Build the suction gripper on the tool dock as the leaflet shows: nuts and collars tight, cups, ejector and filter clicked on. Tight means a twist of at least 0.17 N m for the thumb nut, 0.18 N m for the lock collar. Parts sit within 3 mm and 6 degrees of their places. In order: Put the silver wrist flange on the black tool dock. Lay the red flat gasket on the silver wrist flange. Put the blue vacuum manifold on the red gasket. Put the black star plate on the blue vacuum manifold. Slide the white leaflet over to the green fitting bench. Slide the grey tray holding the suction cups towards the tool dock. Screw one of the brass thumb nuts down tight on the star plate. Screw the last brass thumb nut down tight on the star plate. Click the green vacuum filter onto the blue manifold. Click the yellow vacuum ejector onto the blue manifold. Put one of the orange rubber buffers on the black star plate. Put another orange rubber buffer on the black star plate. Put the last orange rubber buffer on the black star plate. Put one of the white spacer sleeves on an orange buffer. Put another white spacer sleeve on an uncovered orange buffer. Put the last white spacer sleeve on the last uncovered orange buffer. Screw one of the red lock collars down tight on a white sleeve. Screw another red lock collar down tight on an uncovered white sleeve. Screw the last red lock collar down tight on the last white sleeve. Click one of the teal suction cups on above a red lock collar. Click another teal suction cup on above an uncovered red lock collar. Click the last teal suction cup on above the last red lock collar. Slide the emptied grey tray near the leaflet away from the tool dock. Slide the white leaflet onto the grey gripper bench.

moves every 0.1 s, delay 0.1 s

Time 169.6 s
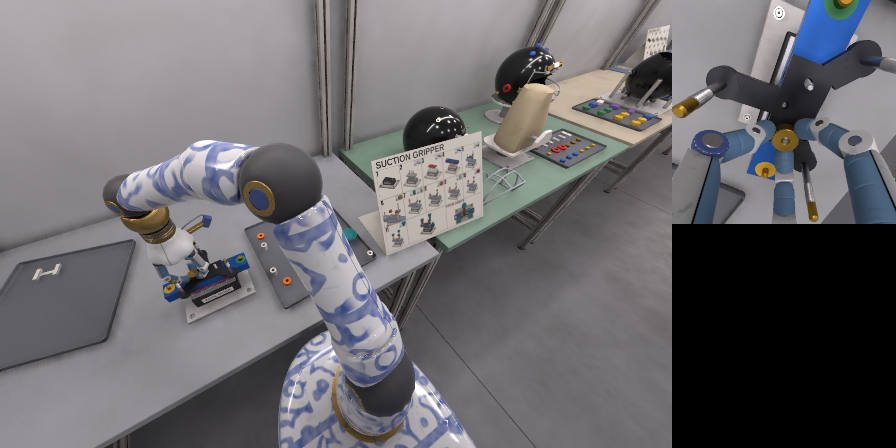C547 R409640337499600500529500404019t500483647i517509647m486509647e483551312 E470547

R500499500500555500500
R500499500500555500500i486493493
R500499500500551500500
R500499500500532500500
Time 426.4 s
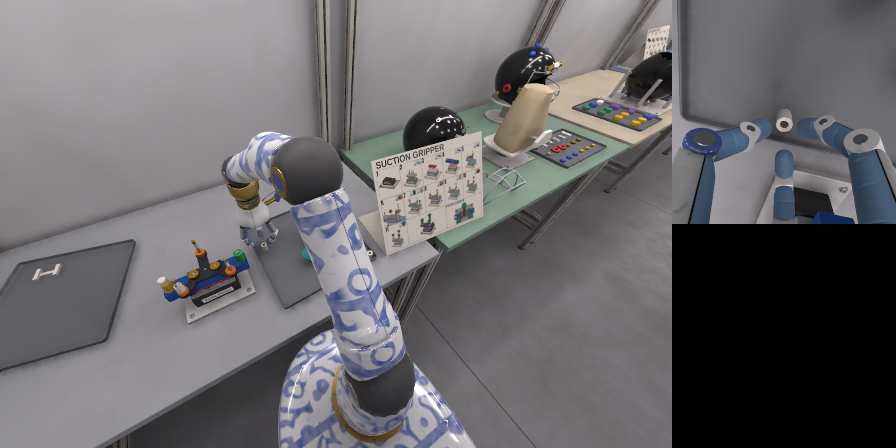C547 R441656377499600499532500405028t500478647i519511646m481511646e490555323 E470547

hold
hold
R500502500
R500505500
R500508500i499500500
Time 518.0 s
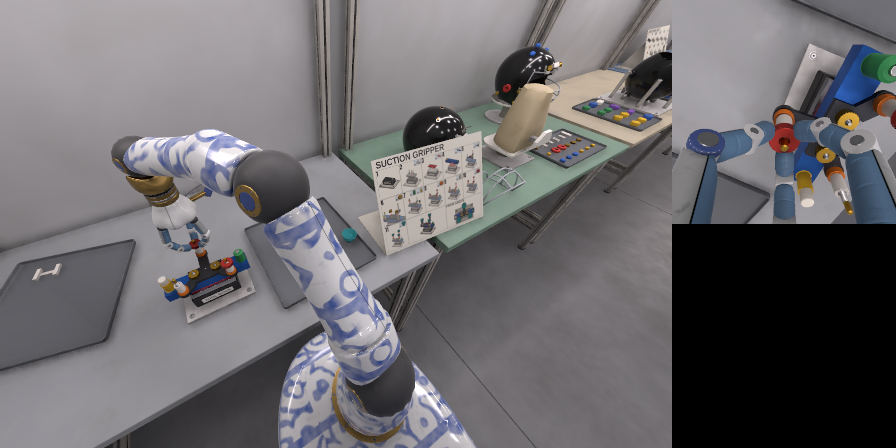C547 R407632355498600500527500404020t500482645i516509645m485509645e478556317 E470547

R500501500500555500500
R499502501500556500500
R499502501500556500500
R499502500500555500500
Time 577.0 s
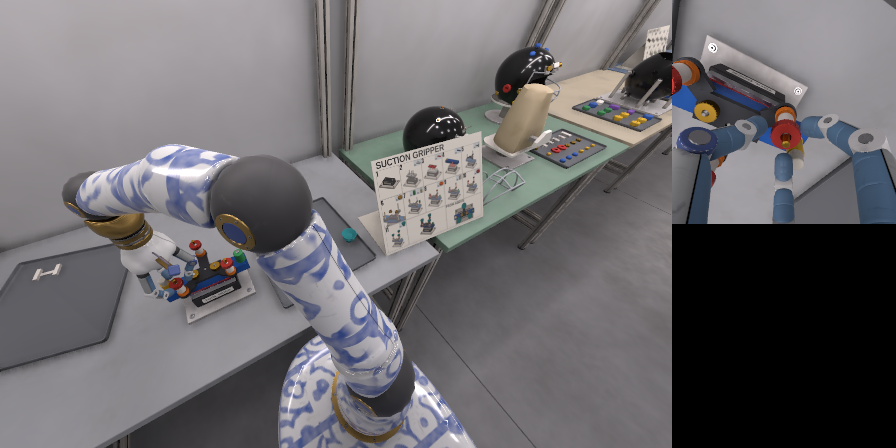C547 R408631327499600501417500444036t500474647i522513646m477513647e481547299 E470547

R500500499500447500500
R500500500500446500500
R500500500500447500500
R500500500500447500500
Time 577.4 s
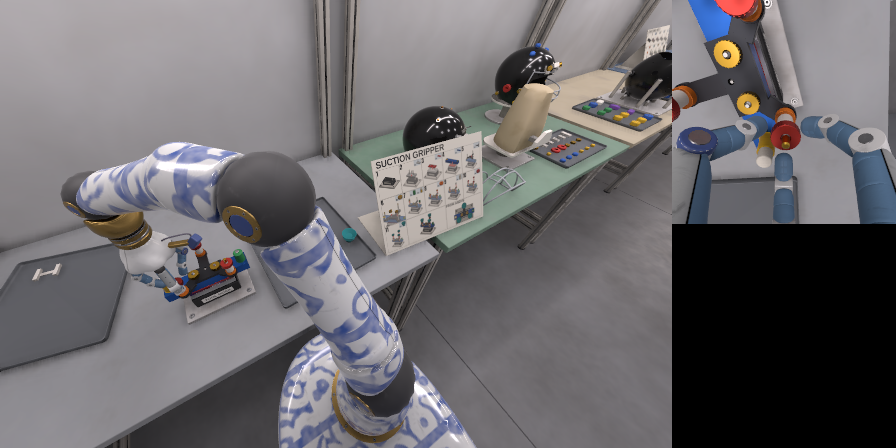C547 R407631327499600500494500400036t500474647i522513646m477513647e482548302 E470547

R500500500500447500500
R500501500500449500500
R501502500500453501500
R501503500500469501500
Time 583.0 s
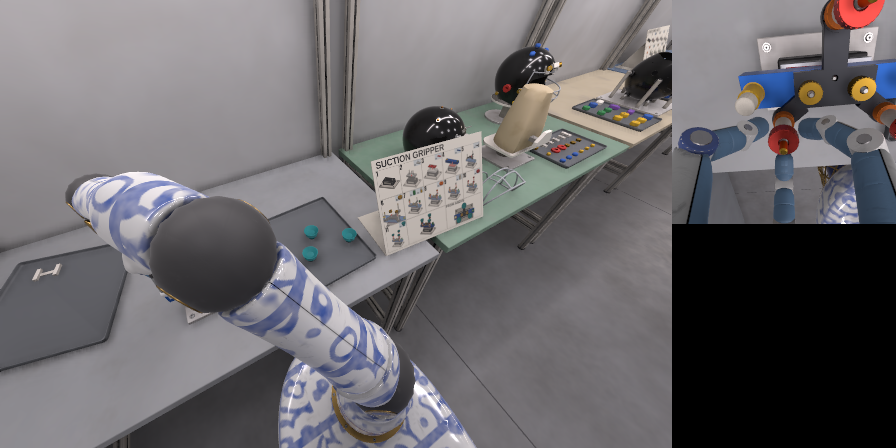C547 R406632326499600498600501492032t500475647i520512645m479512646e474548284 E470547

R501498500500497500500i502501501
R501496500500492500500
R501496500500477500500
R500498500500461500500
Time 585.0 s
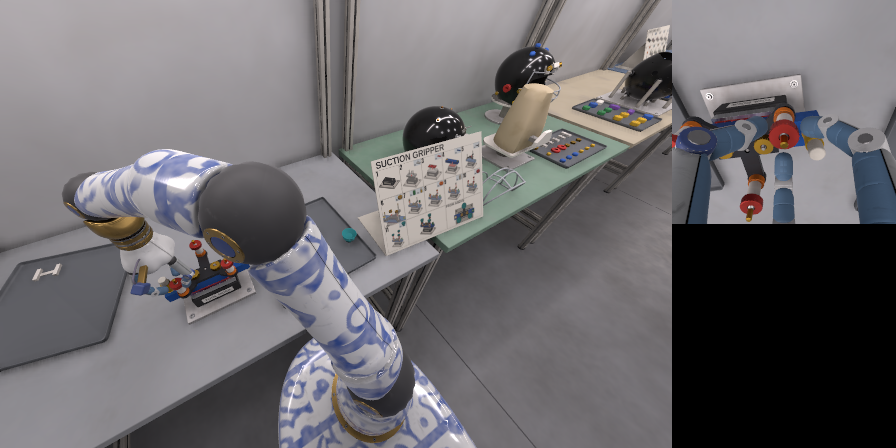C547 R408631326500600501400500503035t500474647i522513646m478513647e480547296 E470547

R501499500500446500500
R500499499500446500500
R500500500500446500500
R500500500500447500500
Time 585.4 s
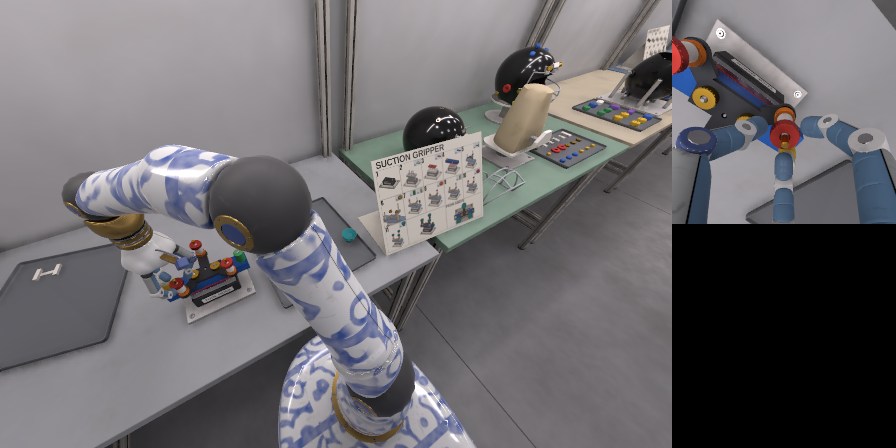C547 R407631326499600501437500422035t500474647i522513646m478513647e481547300 E470547

R500499500500447500500
R500499500500446500500
R500500500500446500500
R500501500500447500500
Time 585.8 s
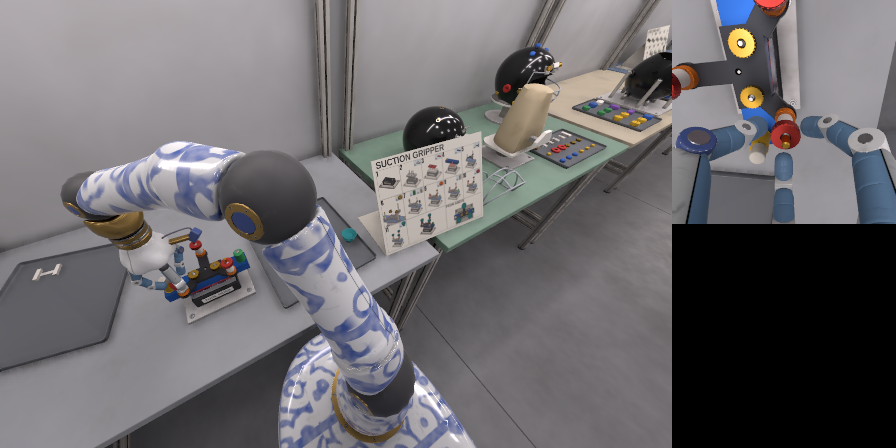C547 R407631326499600500503500400035t500474647i522513646m478513647e482548302 E470547

R500502500500448501500
R500502500500453501500
R501503500500469500500
R501504500500487500500t500503500i498499500m503499500
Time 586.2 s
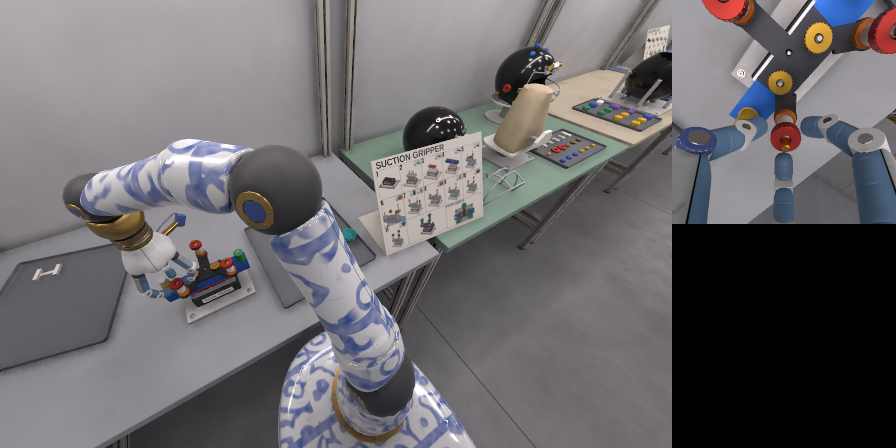C547 R406632326498600499572500431035t500474647i522513646m478513647e483548306 E470547

Rt500505500i496497500m505497500
Rt500505500
R500500500500500500500t500504500i496498500m504498500
Rt500503499i496498498m505497498
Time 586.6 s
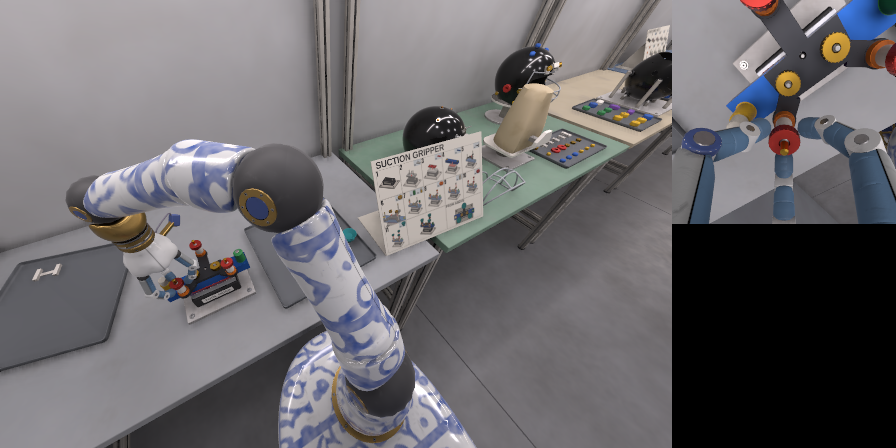C547 R407633326499600499580500439027t500479647i519511647m481511647e484548306 E470547

Rt500506498i493496497m508495496
R500500500500504500500t500504498i495497497m506496496
R500499501500523500500t500504498i494497498m507496497
R500499501500543500500t500504498i494497497
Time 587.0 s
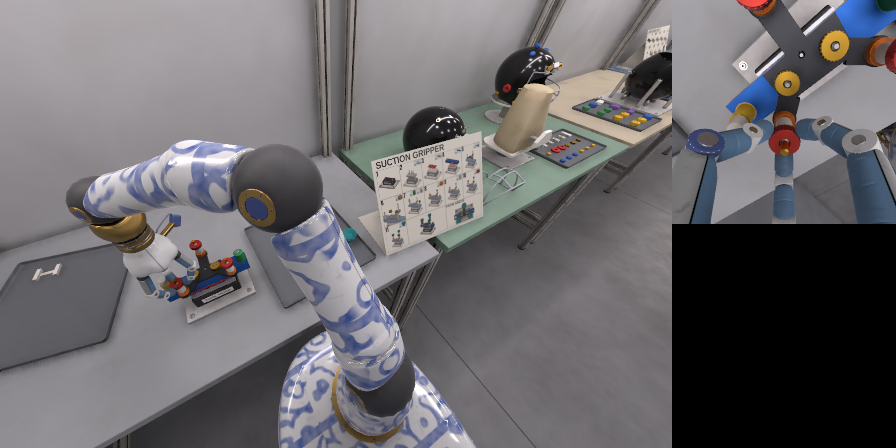C547 R407633326499600499576500435023t500481646i518510646m483510646e484548306 E470547

R500499501500552500500t500505498i493497497m507495497
R500499500500553500500i492496496m508494496
R500499500500554500500t500506497i490495495m509493495
R500499500500554500500
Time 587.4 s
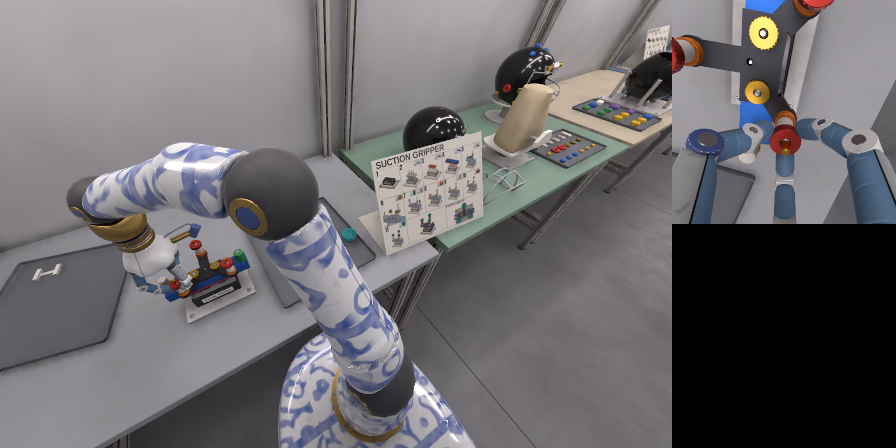C547 R407633326498600500508500400023t500481646i518510646m484511646e483548303 E470547

R500499501500554500500t500507497
R500499501500554500500
R499499500500554500500
R499499500500554500500
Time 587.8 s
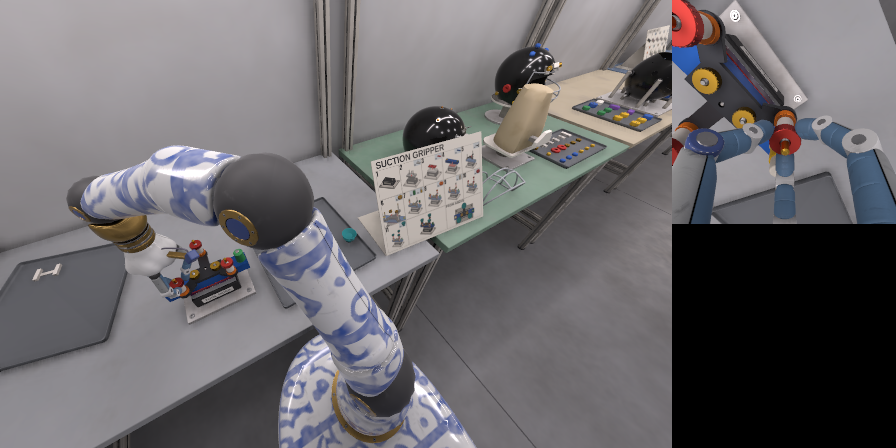C547 R408633327499600501433500426023t500481646i518509646m484510646e481547300 E470547

R500499500500554500500e495500490
R500499500500553500500
R500498500500553500500i489496495m507493496
R500498501500553500500
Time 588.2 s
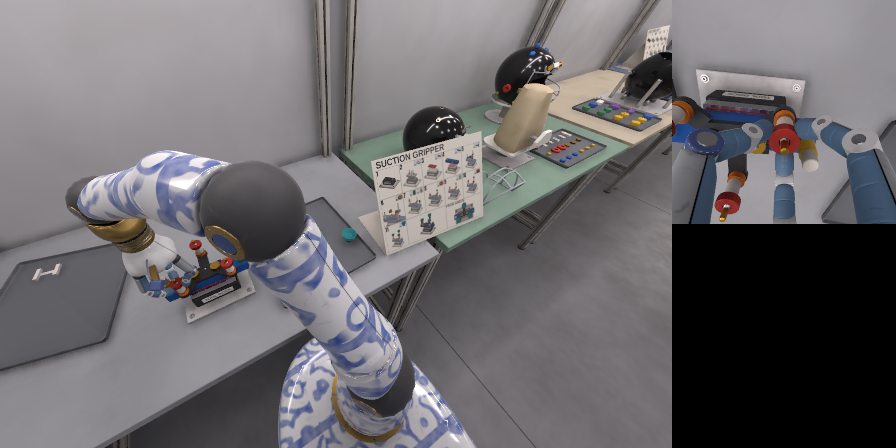C547 R408633326500600502400500498023t500481646i518509646m484510646e480547296 E470547

R500499501500554500500
R500499501500554500500
R500499500500554500500
R500499500500554500500
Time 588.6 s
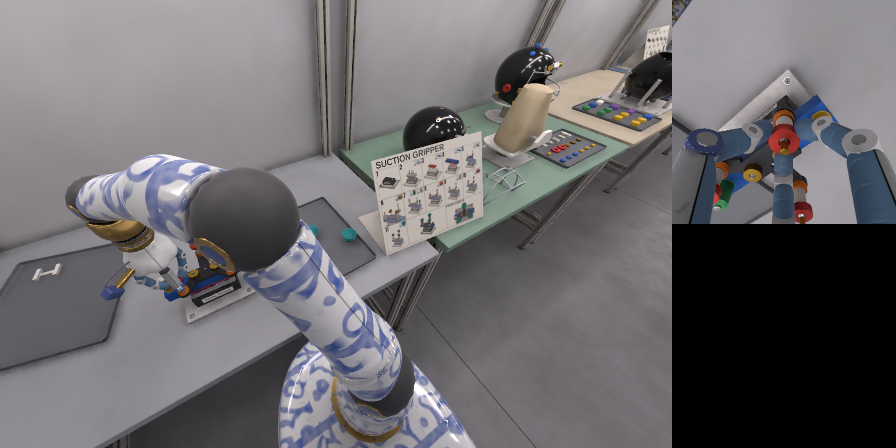C547 R408633326501600501430501572023t500481646i517510646m484509646e478547293 E470547

R500499500500553500500
R500499501500553500500
R501499501500553500500
R501499500501553500500i491495496
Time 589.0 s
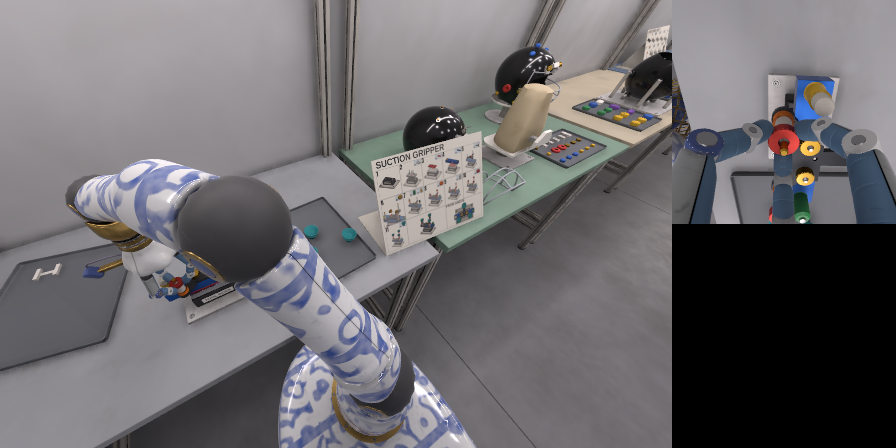C547 R407633325502600499504501600023t500480646i517510645m483509646e477547291 E470547

R500499500501554500500
R500499500500553500500
R500499500500554500500
R501499500500554500500
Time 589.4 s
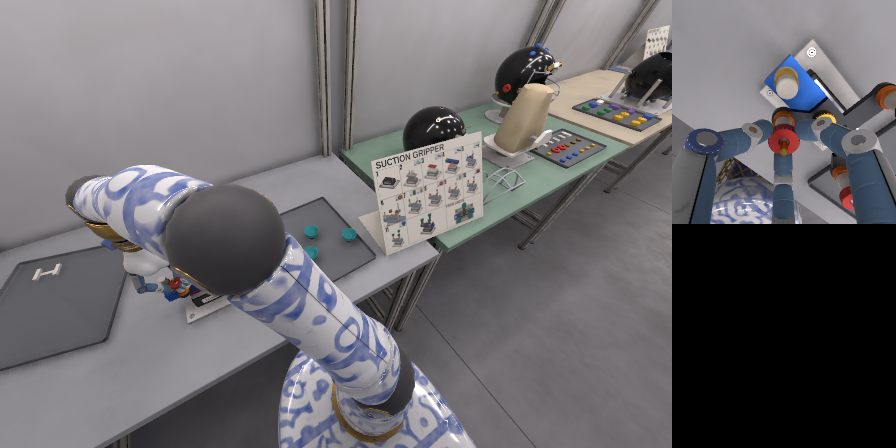C547 R407633325501600498576501565023t500480646i517510646m483509646e476547288 E470547

R501499500500554500500e495501489
R500499500500550500500
R500499500501530500500
R500499501501510500500
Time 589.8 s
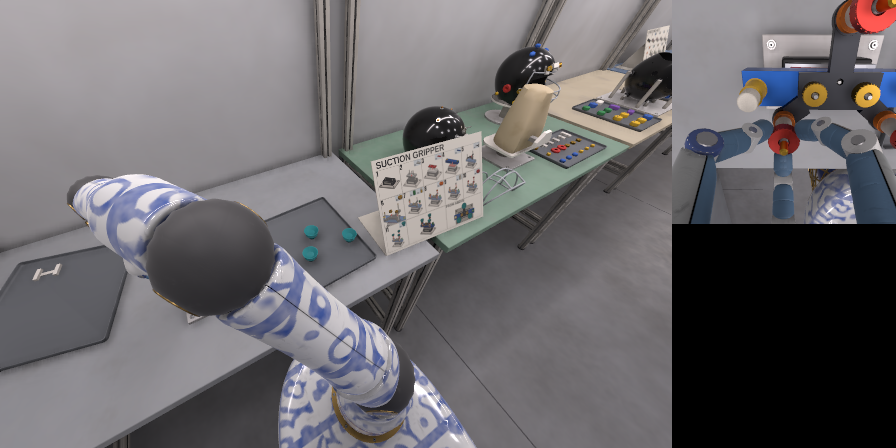C547 R407633325499600498600501496023t500480646i517510646m483509646e474548284 E470547

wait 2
Rt500506497i494496497m507496497
Rt500502499i498498499m502499499
Rt500499500i501500500m499500500
Rt500499500i501501500m499500500
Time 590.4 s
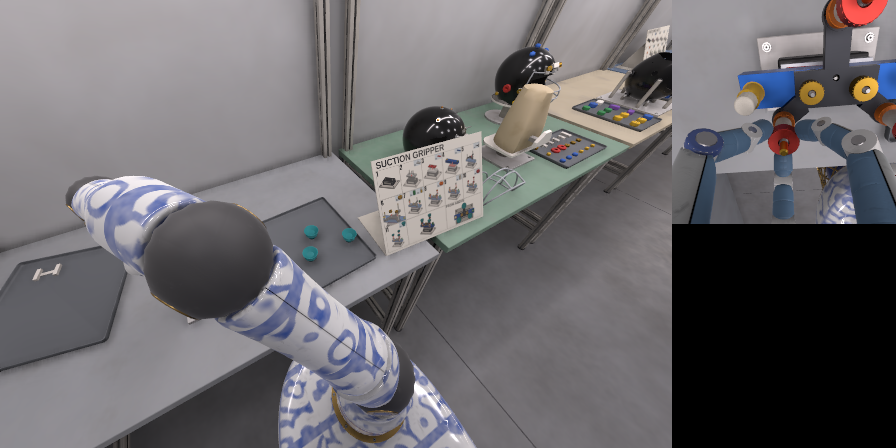C547 R406633326499600499600501493024t500480646i517510646m482509646e474548283 E470547

Rt500498500i502501500m499501500
Rt500497500i502501500m499501499
Rt500497500i503501500m498501499
Ri502501500m498501499
hold
Rt500499500i501501500m499501500
Rt500499500i502501500
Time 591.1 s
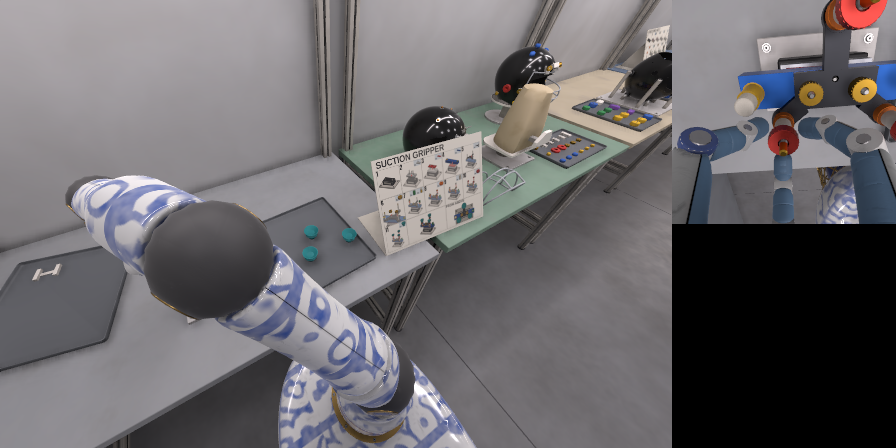C547 R406633326499600499600501493032t500476646i520512646m478511646e474548283 E470547

R500498500500497500500i502501501m499501501
R500496499500492500500t500499501
R501496499500478500500
R501497500500463500500t500499500
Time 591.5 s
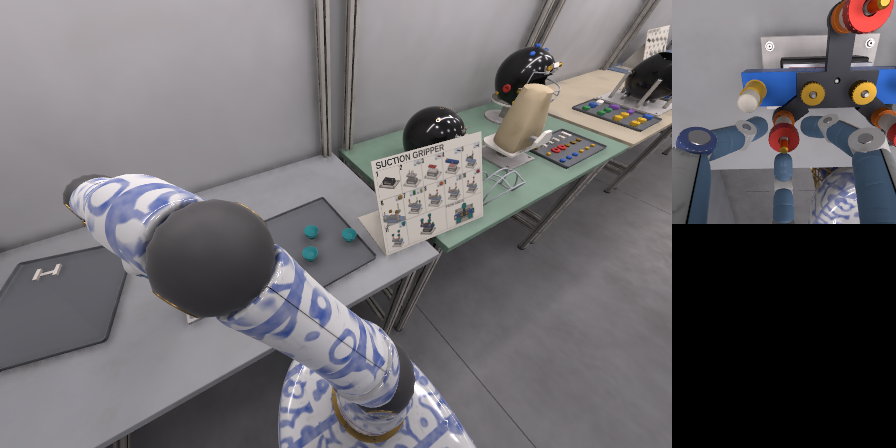C547 R406632325500600499600500503035t500475647i522513647m477512647e474548283 E470547

R500499500500454500500
R500500500500451500500
R500500500500449500500
R500500501500450500500
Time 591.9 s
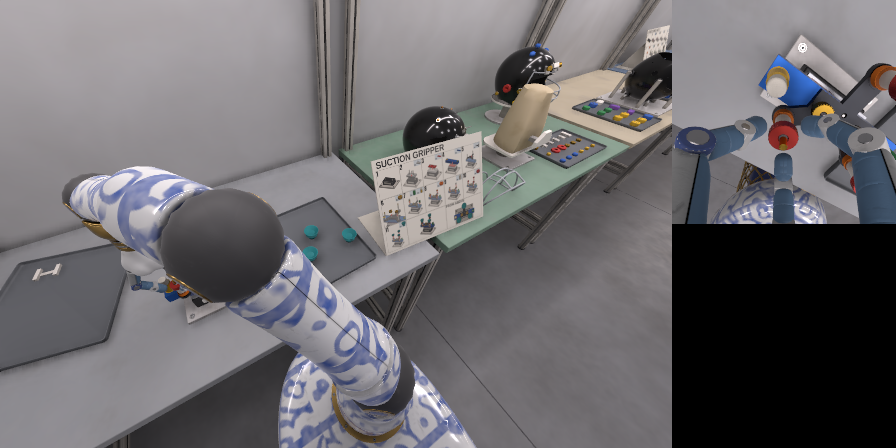C547 R407631325500600499575500566036t500474646i523513647m477513647e476547286 E470547

R500500501500449500500
R500499500499449500500
R501499500500449500500
R500499500500449500500
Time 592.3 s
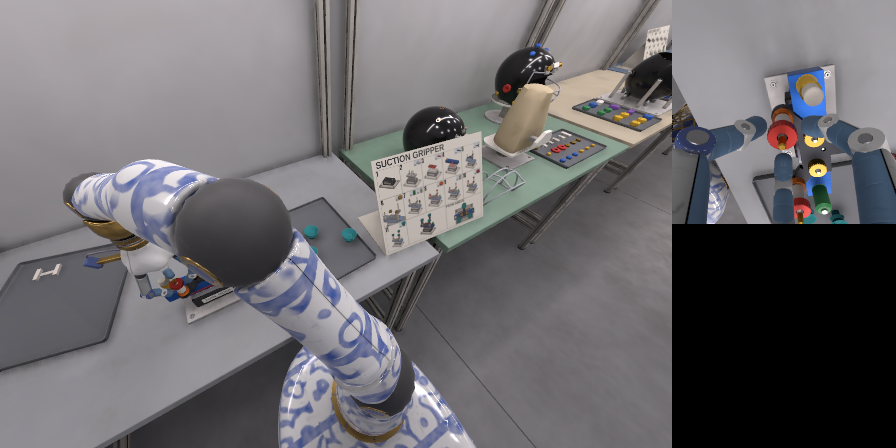C547 R407631325501600499507500600036t500474646i523513647m477513647e477547289 E470547

R500499499500450500500
R500500500500450500500
R500500501500449500500
R500500501500449499500
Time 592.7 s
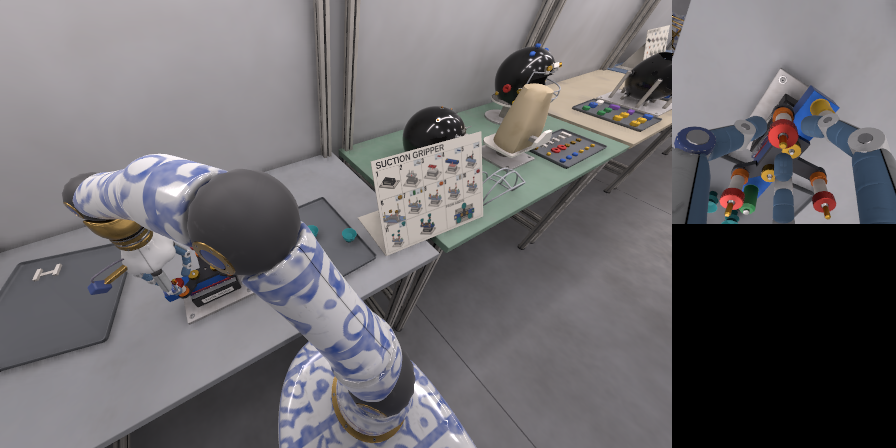C547 R408631325501600501436500577036t500474646i523513647m477513647e479547292 E470547

R500500500500450499500
R500500500500450500500
R500499500500449500500
R500499500500450500500
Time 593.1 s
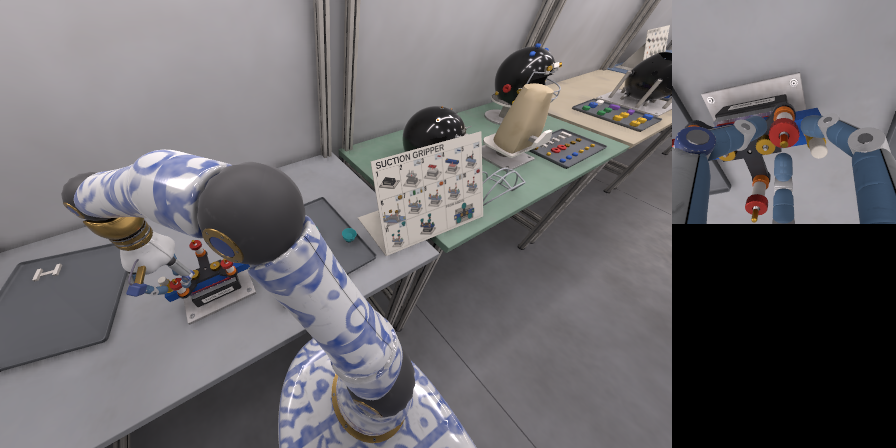C547 R408631326501600502401500510036t500474646i523513647m477513647e480547295 E470547

R500500500500450500500
R500500500500449500500
R501500500500449500500
R501500500500449500500
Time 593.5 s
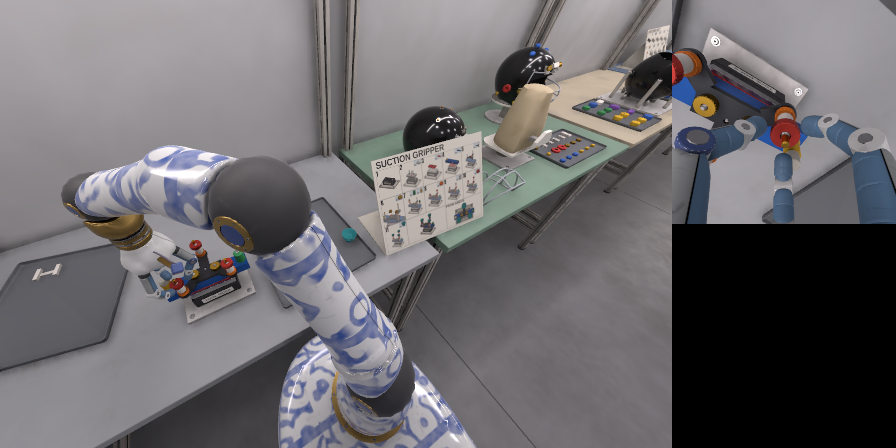C547 R408631327499600502421500438036t500474646i523513647m477513647e481547298 E470547

R500501500500452500500e501501503
R500502499500457500500
R500503499500471500500
R500504500500487500500t500502500i497498500m503499500
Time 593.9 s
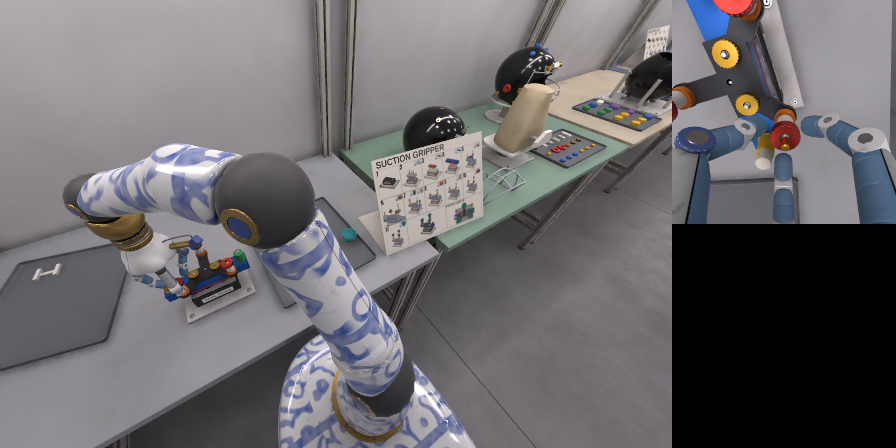C547 R407632326498600501478500403036t500474646i523513647m477513647e482547300 E470547

Rt500505500i495497500m505498500
hold
Rt500505500i495497500m505498500
Rt500505500i499499500m505497500
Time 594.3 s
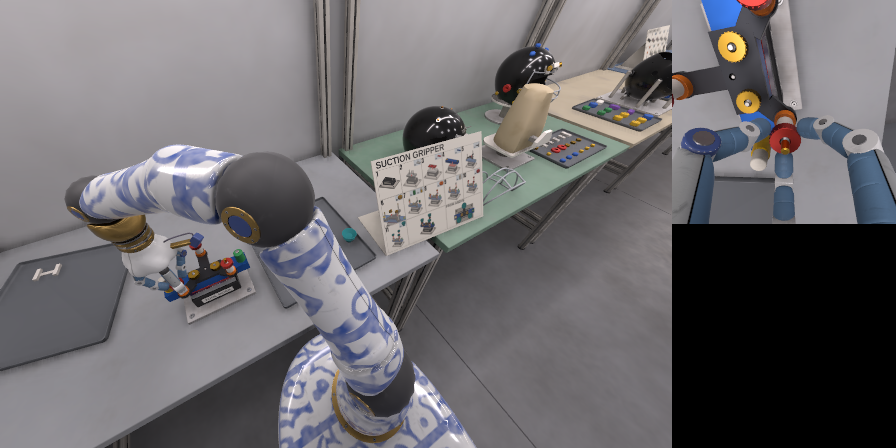C547 R407633326498600501484500401027t500478646i519511647m481511647e482547301 E470547

Rt500505500m505497500
Rt500501500i497498499m502499499
Rt500509496i485492493m512493493
Rt500516491i476487486m521488486
Rt500517491i476487485m522487486
R500500500500503500500m522488486
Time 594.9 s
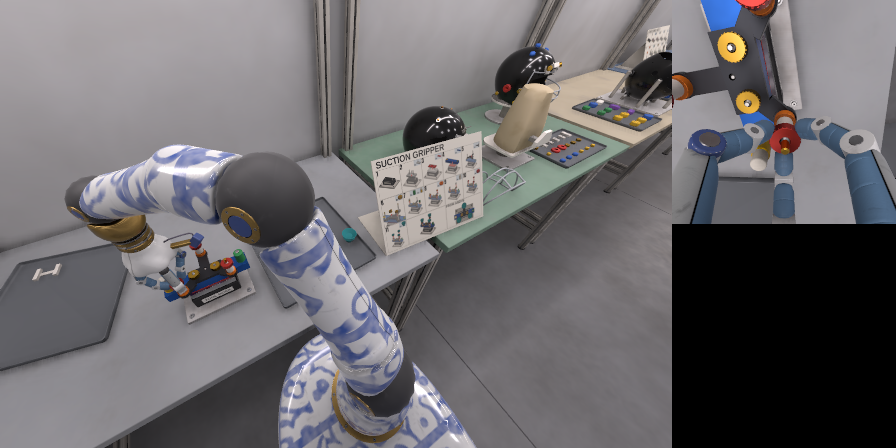C547 R407633326499600501484500401021t500482646i517509647m484509646e482547301 E470547

R500499500500520500500i476487485m523488486
R500499500500538500500t500516491i475487485
R500499500500546500500t500518490i473486483m525486484
R500499500500548500500t500520489i471486481m527485482
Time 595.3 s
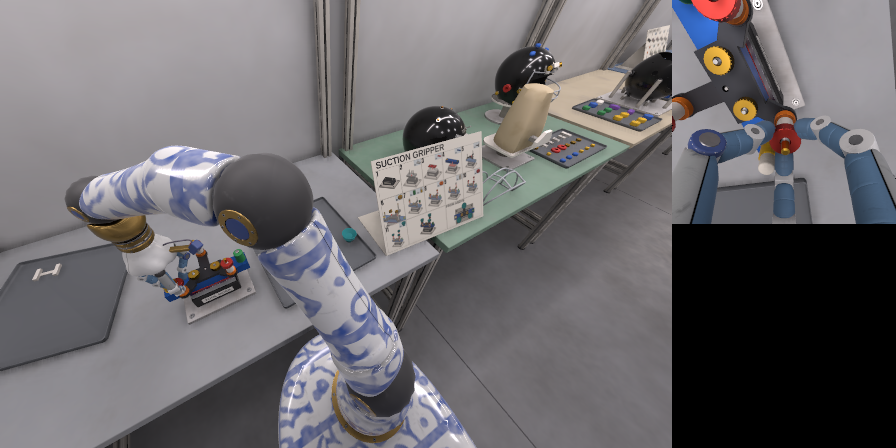C547 R407633326499600501456500410021t500482646i517509646m484509646e481547300 E470547

R500499500500548500500t500522488i469485479m529484480
R500499500500548500500
R500499500500547500500
R500499500500547500500i468485479m528484480
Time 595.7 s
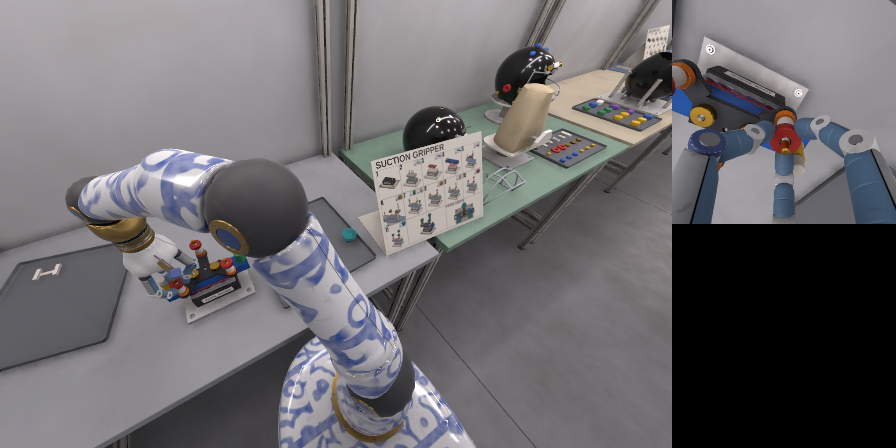C547 R408633326500600501404501470020t500483646i518508646m485509646e480547296 E470547

R500499500500548500500
R499499501500548500500
R499498501500547500500
R499499501500548500500
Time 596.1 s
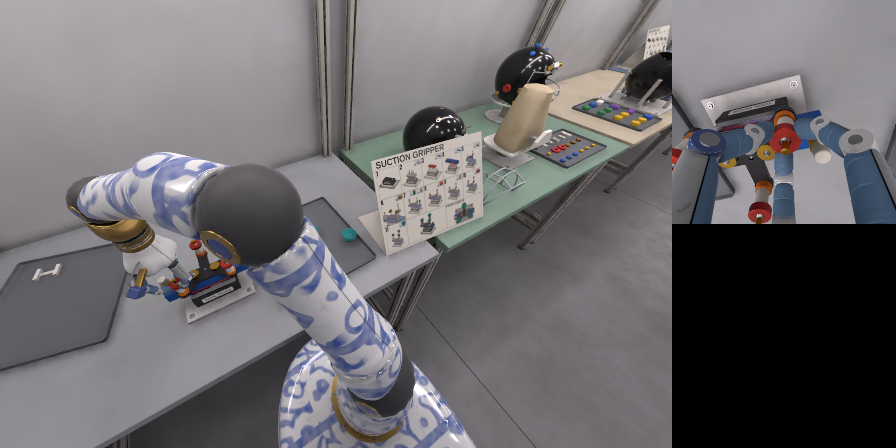C547 R408633326501600501405501533020t500483646i517508646m485509646e479547295 E470547

R500499500500548500500
R500499500501545500500
R500499500500527500500
R500499501500509500500i468487479
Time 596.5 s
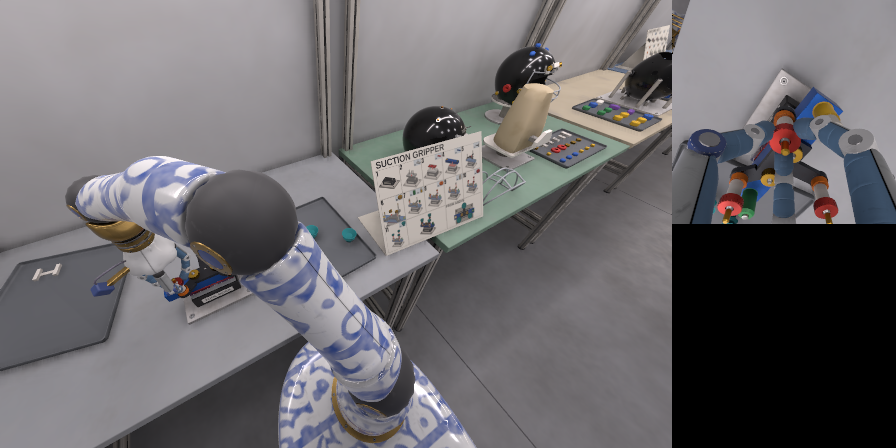C547 R408633325502600500449501586020t500483646i517508646m485509646e478547292 E470547

hold
hold
R500499501500515500500
R500499500500529500500
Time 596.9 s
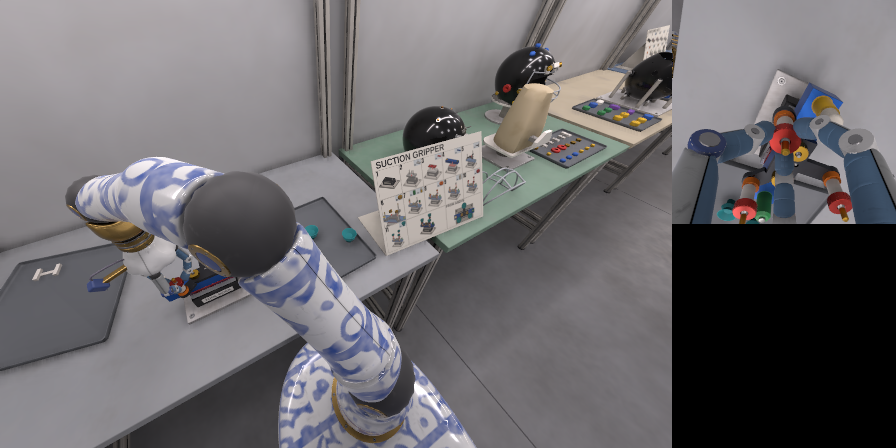C547 R408633325502600500457501590020t500483646i518508646m485509646e478547292 E470547

R500499500500522500500
hold
Ri467489479
hold
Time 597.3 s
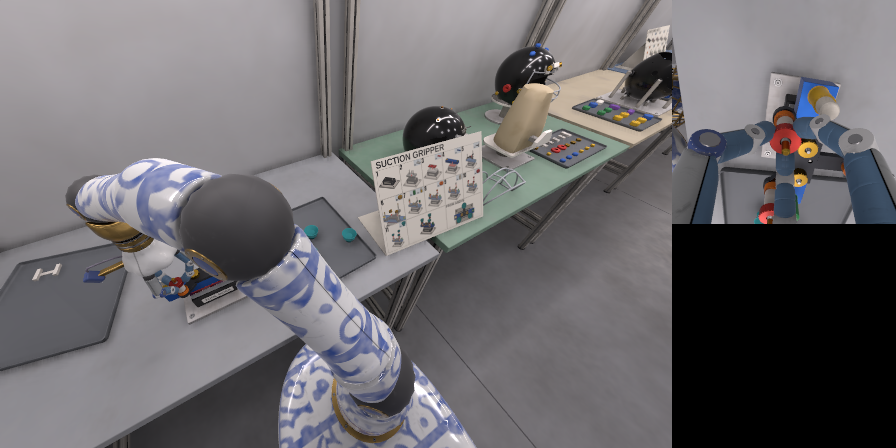C547 R408633325502600499483501599020t500483646i518508646m485510646e477547291 E470547

R500499501501503500500
R500499501501516500500
R500499501500527500500
R500500501500521500500i466490479m527482480
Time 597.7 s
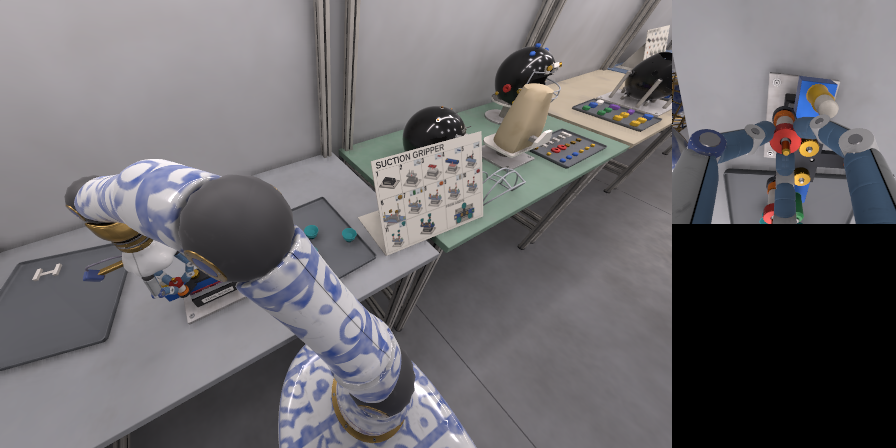C547 R408633325502600500492500600020t500483646i518508646m485510646e477547291 E470547

hold
hold
Ri465491478m526481480
R501499501500503500500
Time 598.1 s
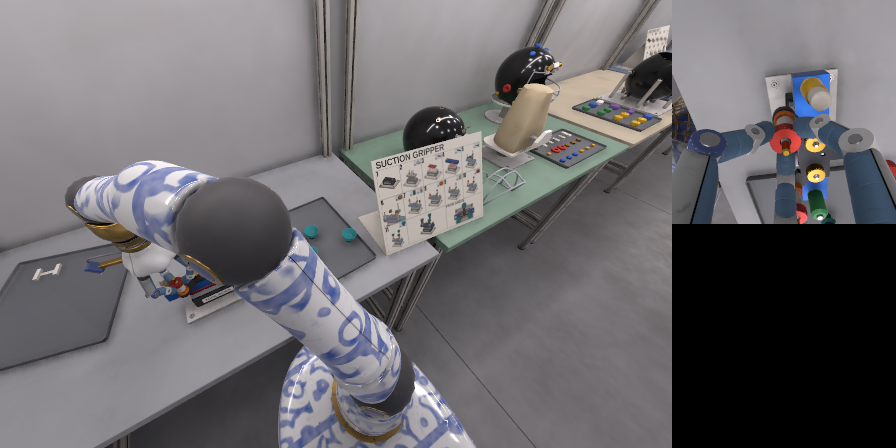C547 R407633325501600499510500599020t500483646i518507647m486511646e477547290 E470547

R501499501500516500500
R500500501500527500500t501522487i464492478m526480480
R500500501500521500500
hold
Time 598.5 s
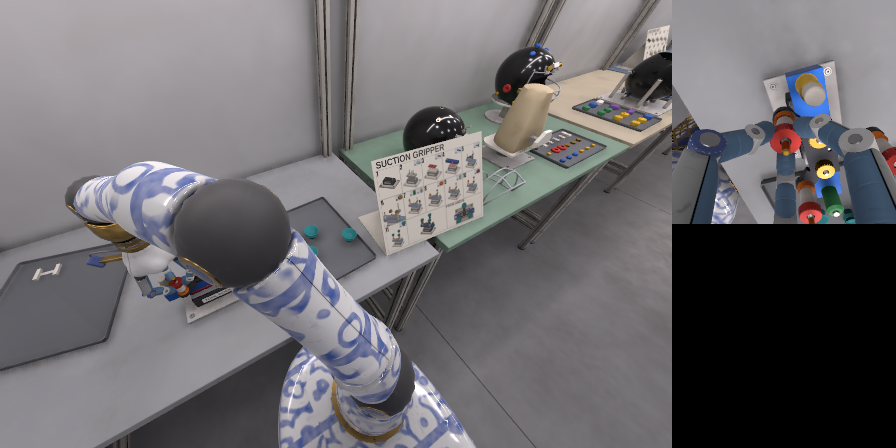C547 R407633325501600499534501594020t500483645i518507646m486511646e476547289 E470547

hold
Rt501521488i464494478m525479480
R501500502500503500500
R501499502500512500500
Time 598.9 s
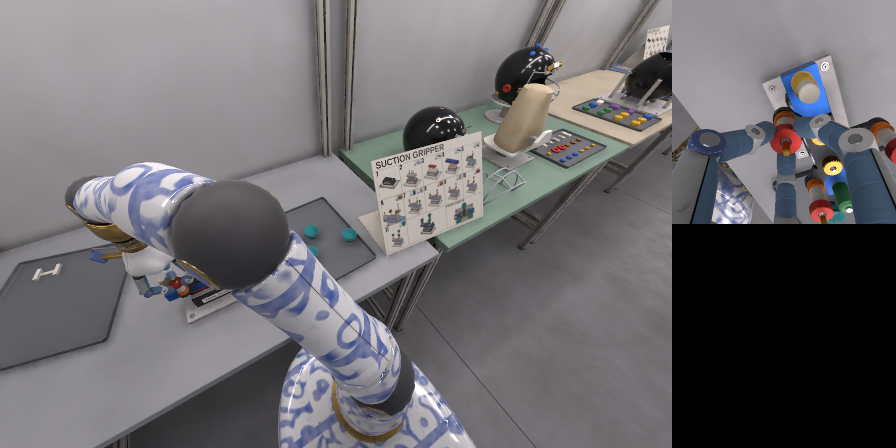C547 R407633325501600499537501593020t500483645i518507646m486511646e476547289 E470547

R501499502500519500500
R501500501500514500500t501521488i463495478m525478480
R501500501500506500500
hold
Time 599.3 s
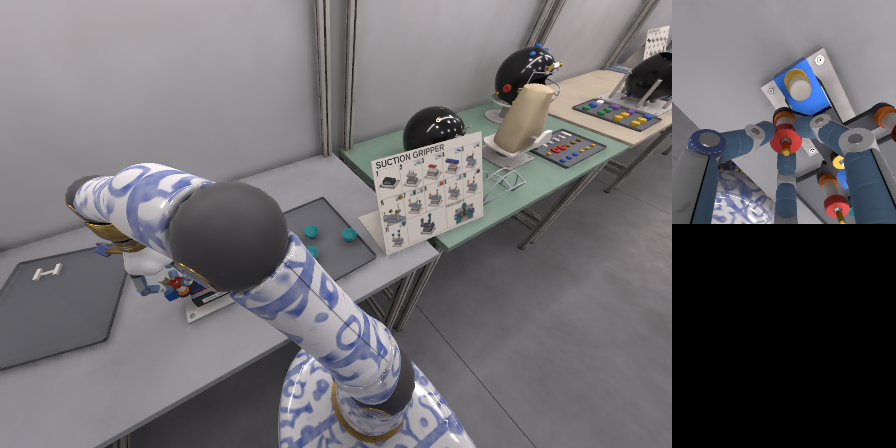C547 R407633325501600499553501585021t500483645i518508647m486511646e476547289 E470547

Rt501522488i463493477m524477480
R499499501500503500500t501522487i478481483m521478481
R499501502500511500500t501517490i497479494m520493486e496501495
R499501502500519500500t500515491i499481496m519496488
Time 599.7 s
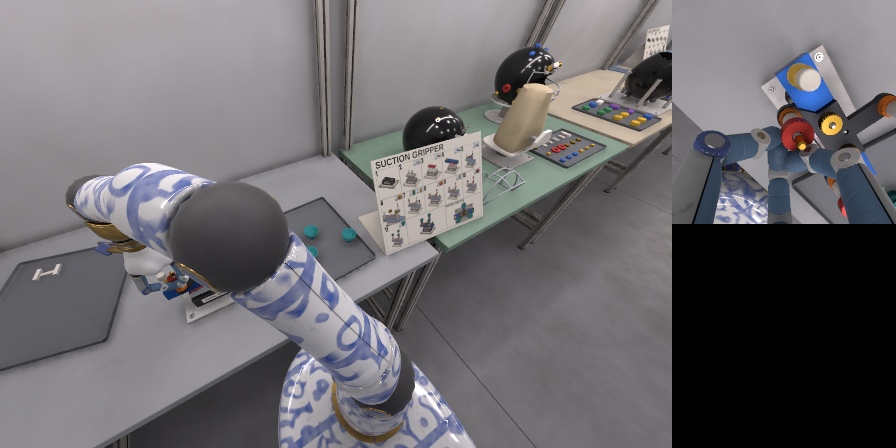C547 R407632325501600499556501583006t500490642i489512634m493497639e476547289 E470547

R499501501501514500500t500491504i521495512m494511507
Ri517494511m497509507
Rm498508506
R497503502i512493507m502505503
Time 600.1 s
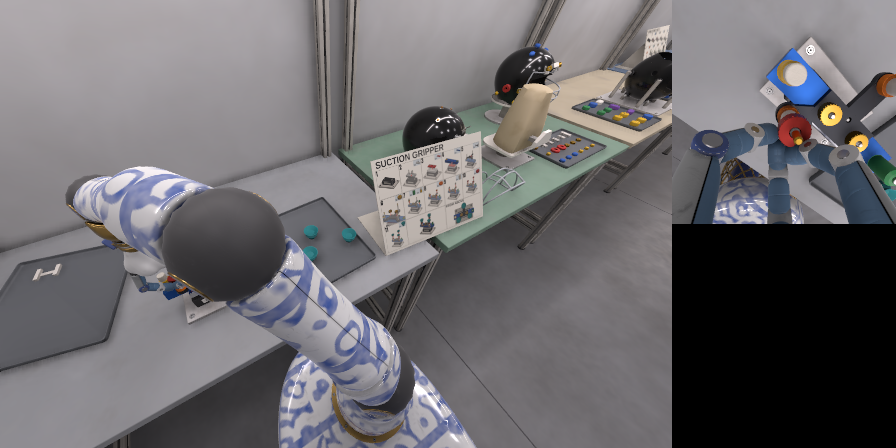C547 R407632325500600499570500571011t500482646i495511640m489501645e476547287 E470547

Ri510492507m505502501
Ri510492506m507502500
Ri509492505m508501499
Rt500507498i504489500m514498494
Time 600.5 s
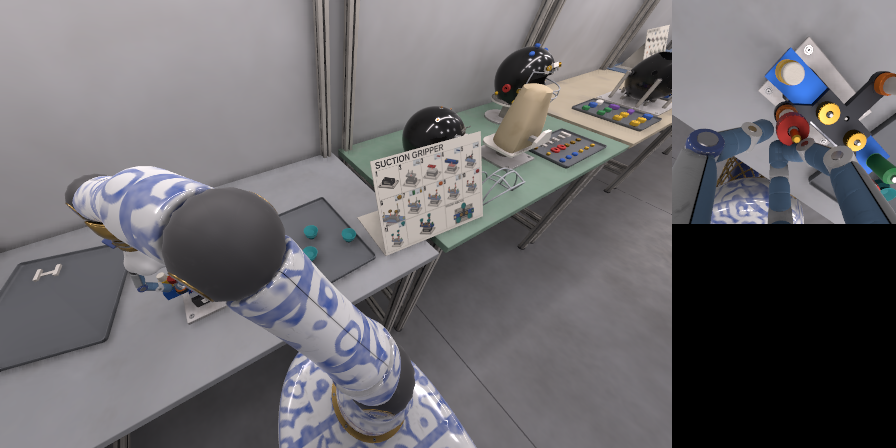C547 R407632325500600499570500571013t500481646i494510642m488501648e476547287 E470547

Rt500517492i494483491m525492484
Rt500524487i485478481m534487474
R497504500499500499500t500521488i485478481m529491477
R498503500499507500500m527492479
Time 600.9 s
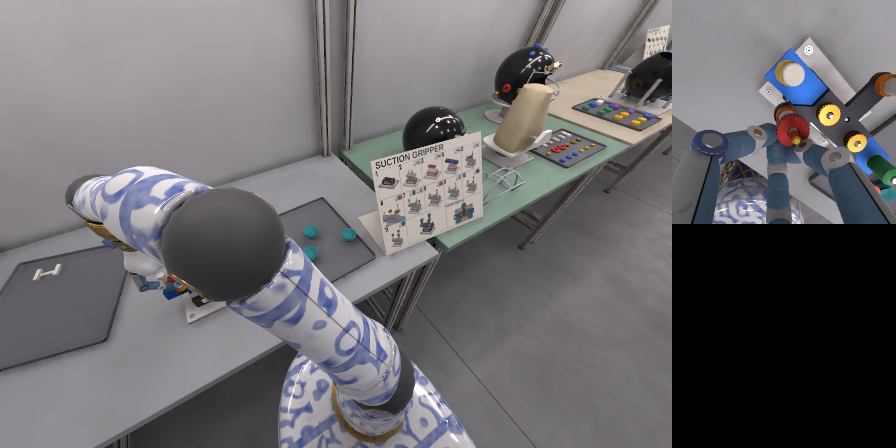C547 R407632325501600499570500571006t500486644i491509641m495495644e476547287 E470547

R498503500500517500500i487478483
R498502501500516500500t500497501i512493505m501507502
Rt500506498i501487498m512501495
Rt500514493i492482489m520497487
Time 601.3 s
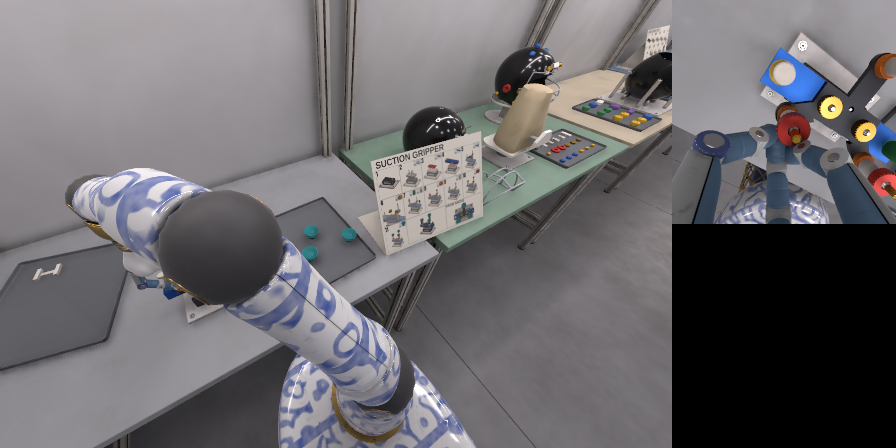C547 R407632325500600499582501557006t500487644i491509641m497493643e475547286 E470547

Rt500519489i486478482m525494481
hold
R499503501t500496502i513494506m498510504
R500503501t500503499i505489501m507505499
R501503501t500512494i495483492m517499490
R501504501t500521488i484478480m526493480
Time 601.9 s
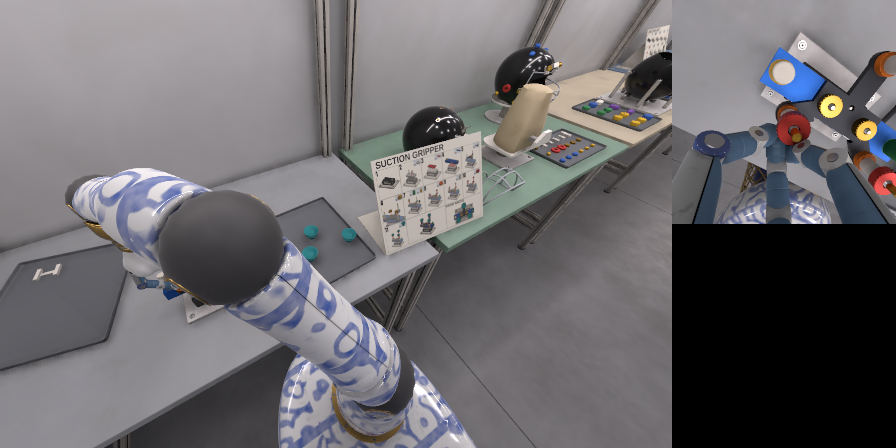C547 R407632325500600499582501557005t500487645i492508642m497494643e475547286 E470547

R502504500
R502504499t500497502i512494505m498509504
R503503499t500505498i501488498m509503497
R503501499t500514492i490482487m519497487
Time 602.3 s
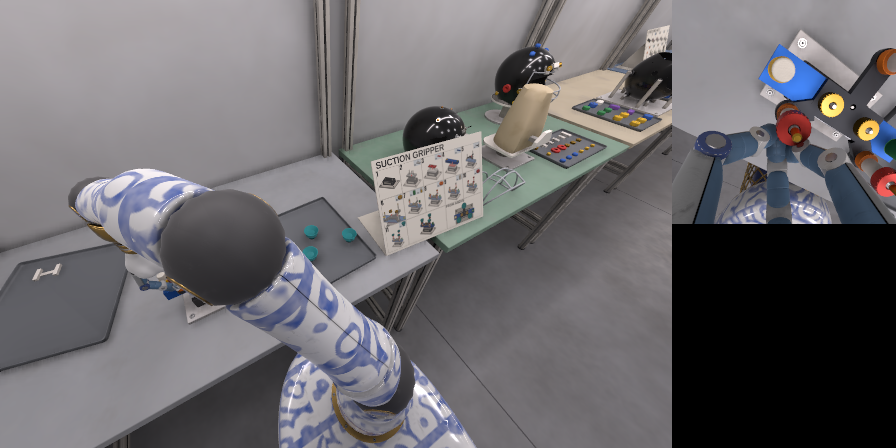C547 R408633324500600499582501557005t500487645i492508642m498494643e476547285 E470547

R502500499t500523486i479477476m526492479
R502501499i478477476m525492479
R503501498t500520488i480478477m524492480
R504501498t500518490i483479481m522494484
